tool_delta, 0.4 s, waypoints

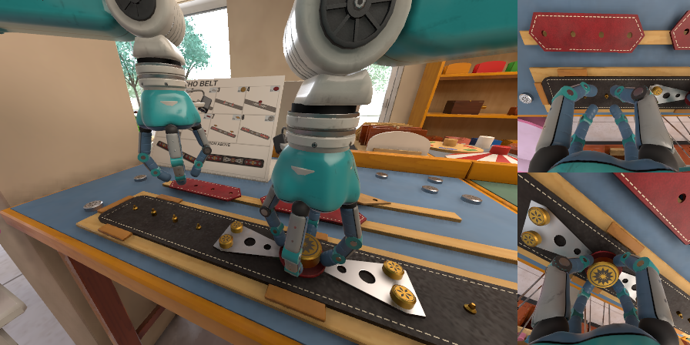R 55 164 160, 0 100 0, 87 0 -50, 41, tips 0 -28 124, 27 0 124, 0 26 124, -28 0 124. L -133 112 271, 0 100 0, 92 0 40, 30, tips 0 22 123, 22 0 123, 0 -22 123, -22 0 124. Base. Camera 1060, 0 38 92, 100 0 0

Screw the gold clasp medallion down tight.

R500499500500500593482t500520491i475500487m500474486r528500486 L500500500500500500501t500500500i500500500m500501500r500500500 B500500500
